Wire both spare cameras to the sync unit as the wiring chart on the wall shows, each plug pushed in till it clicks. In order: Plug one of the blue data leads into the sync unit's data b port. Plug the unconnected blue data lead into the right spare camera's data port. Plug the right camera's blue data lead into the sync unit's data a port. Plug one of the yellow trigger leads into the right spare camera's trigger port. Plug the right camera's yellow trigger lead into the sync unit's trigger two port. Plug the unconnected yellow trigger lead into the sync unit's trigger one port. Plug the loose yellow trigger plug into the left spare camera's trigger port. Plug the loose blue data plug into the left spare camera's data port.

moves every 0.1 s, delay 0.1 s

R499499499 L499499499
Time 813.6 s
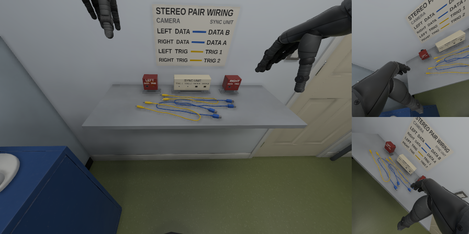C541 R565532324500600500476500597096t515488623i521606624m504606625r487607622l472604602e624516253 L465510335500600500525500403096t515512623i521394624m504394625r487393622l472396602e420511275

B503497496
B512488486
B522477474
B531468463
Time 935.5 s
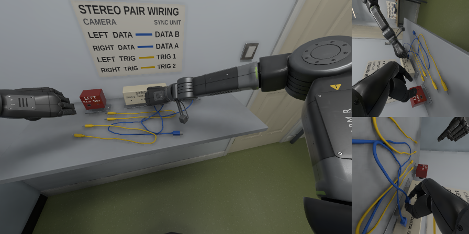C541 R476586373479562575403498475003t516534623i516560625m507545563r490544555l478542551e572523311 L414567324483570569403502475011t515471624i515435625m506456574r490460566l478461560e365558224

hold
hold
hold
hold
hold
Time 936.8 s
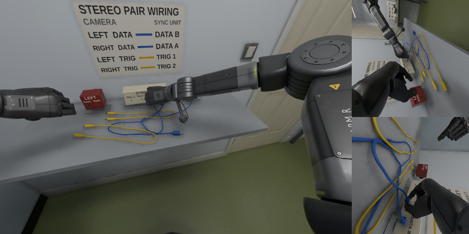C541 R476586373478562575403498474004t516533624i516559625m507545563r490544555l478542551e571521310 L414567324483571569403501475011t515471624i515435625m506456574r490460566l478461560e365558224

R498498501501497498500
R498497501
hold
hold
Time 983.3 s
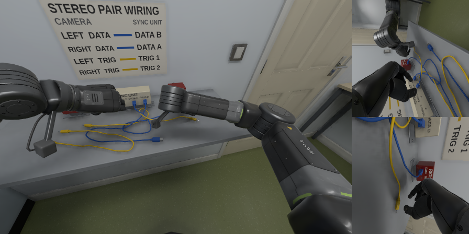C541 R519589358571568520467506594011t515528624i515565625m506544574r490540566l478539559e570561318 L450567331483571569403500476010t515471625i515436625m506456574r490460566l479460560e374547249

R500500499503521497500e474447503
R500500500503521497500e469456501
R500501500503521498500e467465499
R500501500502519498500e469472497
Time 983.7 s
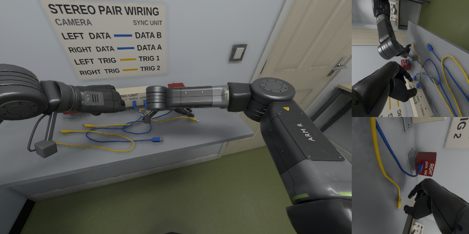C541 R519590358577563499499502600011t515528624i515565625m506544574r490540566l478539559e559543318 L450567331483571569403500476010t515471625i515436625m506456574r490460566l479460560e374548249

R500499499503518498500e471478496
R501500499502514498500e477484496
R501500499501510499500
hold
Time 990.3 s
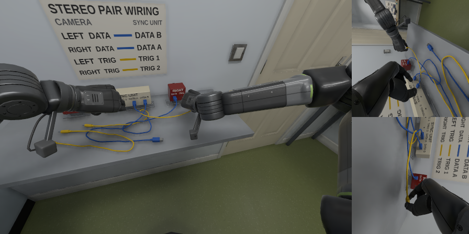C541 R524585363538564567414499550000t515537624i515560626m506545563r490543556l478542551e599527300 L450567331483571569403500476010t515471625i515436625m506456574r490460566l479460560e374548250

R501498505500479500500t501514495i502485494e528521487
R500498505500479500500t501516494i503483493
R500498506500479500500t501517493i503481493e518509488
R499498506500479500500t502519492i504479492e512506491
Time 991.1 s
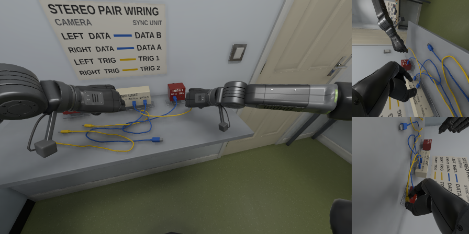C541 R520585369495564577400499494000t515538624i517560626m506545562r490543556l478542551e609534293 L450567331483571569403500476010t515471625i515436625m506456574r490460566l479460560e374547250

R493498507500485500500t501508498i500489497e498511506
R493499507501485500500
R492500507501485500500
R491501509500486500500
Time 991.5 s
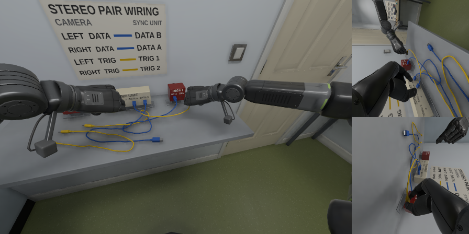C541 R517585372480564574403500475000t516537624i516560626m506545562r490543556l478542551e609540296 L450567331483571569403500476010t515471625i515436625m506456574r490460566l479460560e374548250

R489500510500490500500
R489501511500497500500
R491500509501502500500
R495500507
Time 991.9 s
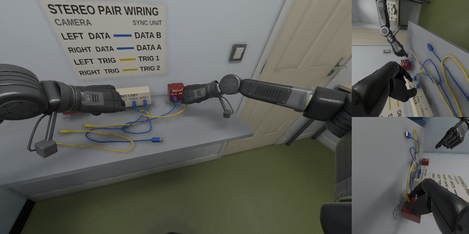C541 R513586376475564572405499467000t516537625i516560626m506545562r490543556l478542551e605544300 L450567331483571569403500476010t515471625i515436625m506456574r490460566l479460560e374548249

R498500503501502500500
hold
Rt500509497
hold
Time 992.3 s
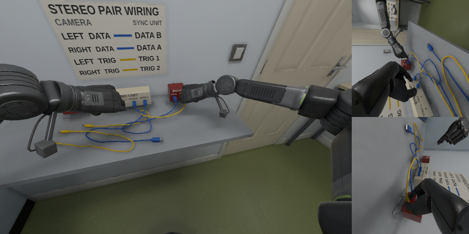C541 R512586378476564573405499470000t516537625i516559626m506545562r490543556l478542551e604543301 L450567331483571569403500476010t515471625i515436625m506456574r490460566l479460560e374548249

hold
hold
hold
hold
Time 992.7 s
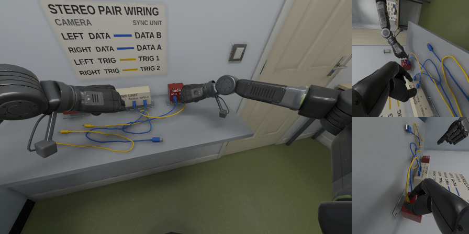C541 R512586378476564574405500470000t516537624i516559626m506545562r490543556l478542551e604543301 L450567331483571569403500476010t515471625i515436625m506456574r490460566l479460560e374548249

R499498499
hold
hold
Rt499509497
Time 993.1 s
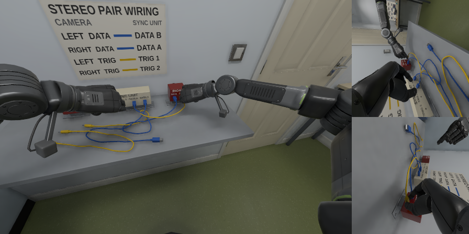C541 R512586378476564574405499470000t516537624i516559626m506545562r490543556l478542551e604543301 L450567331483571569403500476010t515471625i515436625m506456574r490460566l479460560e374548249

hold
hold
Rt501505498i501493497
Rt501507498i501492497
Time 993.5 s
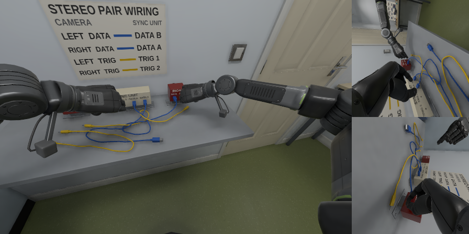C541 R512586378476564574405500470000t515542623i517553624m506545562r490543556l478542551e604543301 L450567331483571569403500476010t515471625i515436625m506456574r490460566l479460560e374548250

Rt500494502i499505501m500499509r500498507l501498506
Rt500488501i498511501
Rt500485501i498514501
Ri499510500r500500502
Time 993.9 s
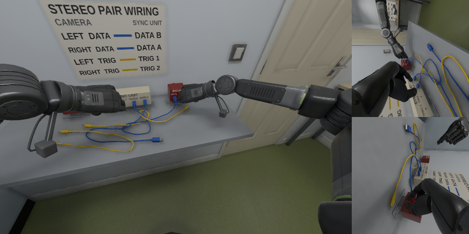C541 R512586378476564574405500470009t515530624i515564625m506544571r490541563l479540557e604543301 L450567331483571569403500476010t515471625i515436625m506456574r490460566l479460560e374548250

Rm500500502r500500502l500500502
Rm500500502r500500502
Rr500500502l500500502
R501501497499504500500m500500502
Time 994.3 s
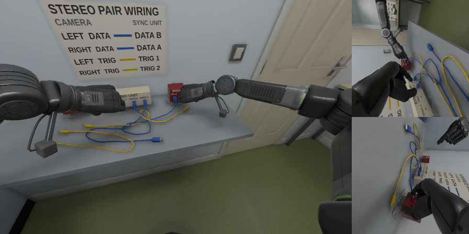C541 R512586378477564574405499470014t515526624i515567625m507544573r490541565l478540559e604543301 L450567331483571569403500476010t515471625i515436625m506456574r490460566l479460560e374548249

R502504495499509500500r500499501l500499501e497478497 Le500499500
R502505494500511500500e494468496
R503503494500511500500e491465496
R503503495500510500500e491472497
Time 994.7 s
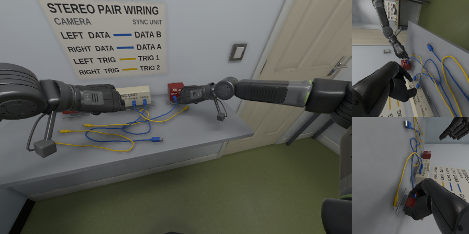C541 R514588376487564576401499484014t515526624i515567625m507544574r490540566l478539560e602533300 L450567331483571569403500476010t515471625i515436625m506456574r490460566l479460560e374547249

R502503495500509500500e492479498
R502506493499510500500e501502500
R502504494499511500500e509524502
R503502497500510500500e509524502
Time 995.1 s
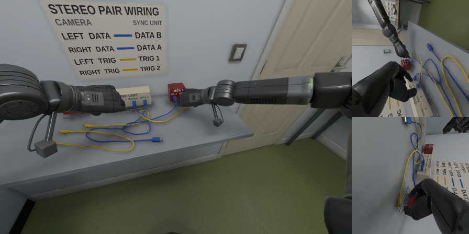C541 R515590374497565576400499497014t515526624i515567625m507544575r490540566l478539560e602532300 L450567331483571569403500476010t515471625i515436625m506456574r490460566l479460560e374547249

R503499499
hold
hold
hold
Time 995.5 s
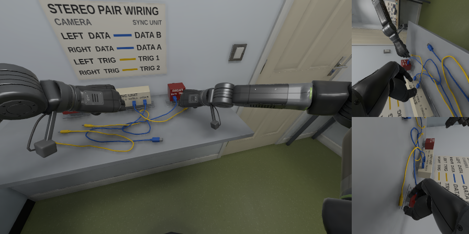C541 R516590375500564577400499500014t515526624i515567625m507544575r490540566l478539560e603535300 L450567331483571569403500476010t515471625i515436625m506456574r490460566l479460560e374547249

R500504501500501500500
R500509502500502500500
R500513502500503500500
R500512502
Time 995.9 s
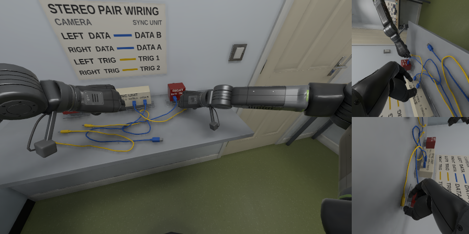C541 R516594375502565576400500503014t515526624i515567625m507544575r490540566l478539560e603538301 L450567331483571569403500476010t515471625i515436625m506456574r490460566l479460560e374547249

R500510501
R500508500
hold
hold
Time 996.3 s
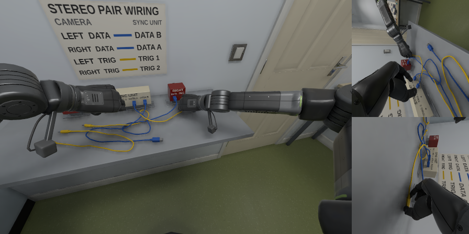C541 R516597376502564577400499503014t514526624i515567625m507544575r490540566l478539560e603541302 L450567331483571569403500476010t515471625i515436625m506456574r490460566l479460560e374547250

hold
Rt501503500i500498500
Rt501505500i500496500
hold
Rt501505500i501495500
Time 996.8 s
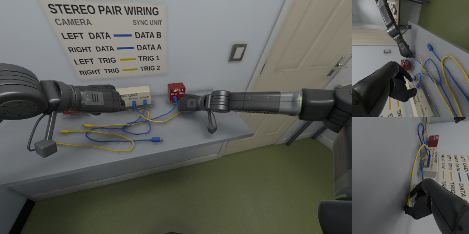C541 R516597376502564577400499503010t514530624i515565626m507544575r490540566l478539560e603541302 L450567331483571569403500476010t515471625i515436625m506456574r490460566l479460560e374547250

Rt501504500i501494500
Rt501505500i501494500
R501501499t501505500i501493500
R502501498500496500500t501503500i501496499
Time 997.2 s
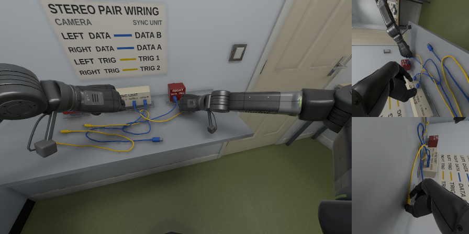C541 R516597376502564577400499503004t515534625i515562626m507544575r490540566l478539560e603541302 L450567331483571569403500476010t515471625i515436625m506456574r490460566l479460560e374547250

R503501498500491500500t501505498i502491497m500500499r500500499
R502501497499489499500t501511496i502486495m500500497r500500497l501501498
R502500497500490499500t502516494i503482494
R501497501502493501500i503484494m500500497r500500497l501501497e490475499
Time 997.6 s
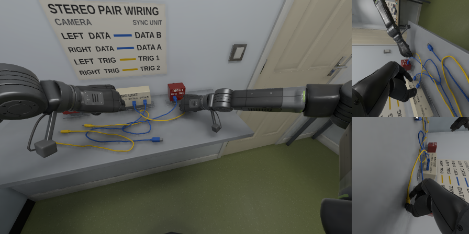C541 R516597375491564577401499489001t515535624i516558625m507544572r490540563l479540558e602534301 L450567331483571569403500476010t515471625i515436625m506456574r490460566l479460560e374547249

R501497501502493502500t502517494i503484494m500500497r500500497
R501497497500491500500t502512496i502488496m500500497r500500497l500500498e484471499
R502498494499490499500t501507498i500494498m500500497r500500497l500500498e493484498
R503500493498490498500m500500497r500500497l500500498e501497498
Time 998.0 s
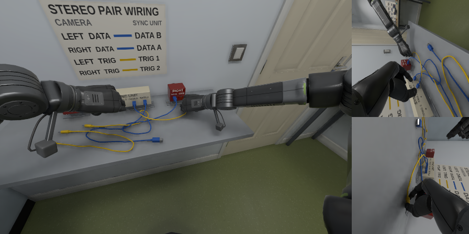C541 R515596375484562576402498481001t515535624i516559625m507544569r490540560l479540555e598526300 L450567331483571569403500476010t515471625i515436625m506456574r490460566l479460560e374547249

R504502493498490498500m500500497l500501498e506505498
R504502494499490499500i501493498m500500497r500501498l500501498e505506499
R504500494500487500500e506508499
R503499493501484500500m500501498l500501498e507512500
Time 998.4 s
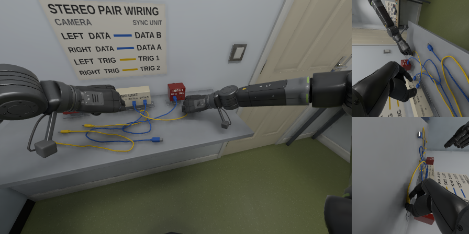C541 R516596373473564572406499466001t515535624i516559625m507544565r490541558l478541553e600528299 L450567331483571569403500476010t515471625i515436625m506456574r490460566l479460560e374547249

R504499491501481500500r499501499e508517501
R504499491500481500500e506517502
R504499492500483500500e505516502
R502499494500486500500e503515503
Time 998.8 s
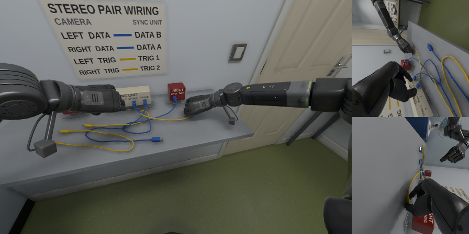C541 R517596370457563564417499444002t515535624i516559626m507545564r490542557l478542551e603534299 L450567331483571569403500476010t515471625i515436625m506456574r490460566l479460560e374547249

R501499496500491500500t501507498r500501500
hold
hold
hold
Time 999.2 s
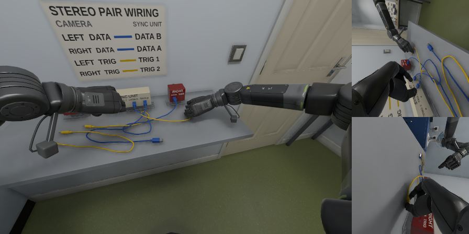C541 R517597369452563560422499438002t515535624i516559626m507545564r490542557l478542551e603537300 L450568331483571569403500476010t515471625i515436625m506456574r490460566l479460560e374547250

hold
Rt501506498i501494498
Rt500502499i500498499
Rt500499500i500501500
Rt500499500i500501500
Rt500498500i500501500
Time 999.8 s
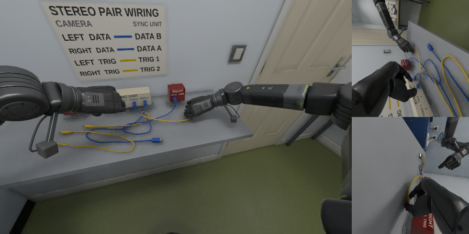C541 R517597369452563560422499438004t515534624i515561626m507545564r490542557l478542551e603537300 L450568331483571569403500476010t515471625i515436625m506456574r490460566l479460560e374547249

Rt500497500i500502500
Rt500494500i500505500m500500501r500500501l500500501
Rt500494500m500500502r500500502l501498503
Ri499504499m500498505r500498507l500499503
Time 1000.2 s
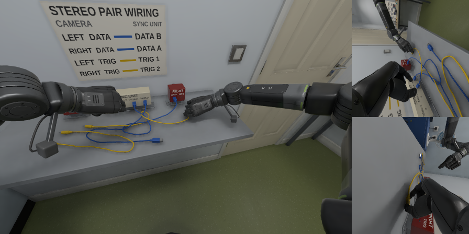C541 R517597369452563560422499438010t515530624i515565626m507545565r490542557l478542552e603537300 L450568331483571569403500476010t515471625i515436625m506456574r490460566l479460560e374547249

Ri499503499m500499504r500498506l501498505
Ri500501500m500498505r500500504
R499497498501505500500m499500506r500500503l501499505
R499494498501510501500t500507499i501493499m499500504r500500501l500500502e508499493
